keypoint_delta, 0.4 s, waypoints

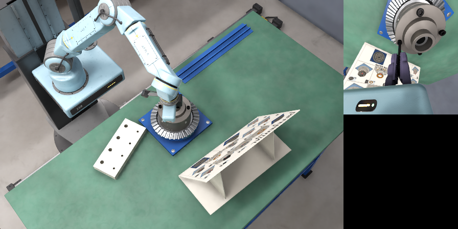R -48 1260 731, 5 100 3, 7 -3 100, 5. Base. Camera 1453, -3 87 49, 100 4 0

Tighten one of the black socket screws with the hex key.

R500494499501501506500501495 B500499500
